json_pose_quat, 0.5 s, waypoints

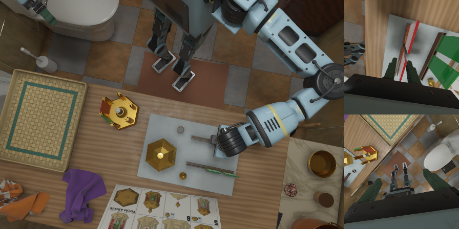R 414 -123 429, 0 0 -100, 0 -100 0, 110. L 307 513 101, -1 0 -100, 85 53 -1, 26. Base. Camera 431 386 1028, -9 -8 -99, -68 73 0
{"right": {"position": [0.414, -0.123, 0.429], "rotation": [0.000, -1.000, 0.000, -0.001], "gripper": 0.110}, "left": {"position": [0.307, 0.513, 0.101], "rotation": [0.003, -0.487, -0.874, 0.003], "gripper": 0.026}, "base": [0.000, 0.000, 0.000]}

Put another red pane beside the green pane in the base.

{"left": {"position": [0.307, 0.513, 0.102], "rotation": [-0.001, -0.487, -0.874, 0.004], "gripper": 0.000}}
